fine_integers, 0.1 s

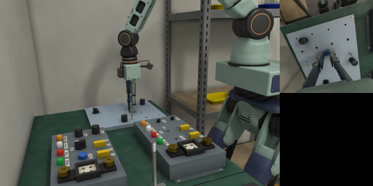R 446 -192 24, 0 0 -100, 1 100 0, 20. Base. Camera 713 704 348, -31 -91 -28, -94 33 -3
44611,-19163,2375,-80,-31389,-22,2037,0,0,0

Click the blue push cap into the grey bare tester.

44611,-19164,2875,-76,-31392,-29,0,-7,14,1
